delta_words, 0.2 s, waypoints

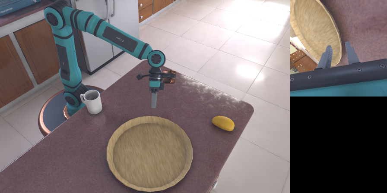R 30 821 764, -7 80 -60, 10 60 79, 34. Camera 901, -1 71 71, 100 2 0

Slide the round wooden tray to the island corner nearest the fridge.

R down 4 near 4 tipaway 1
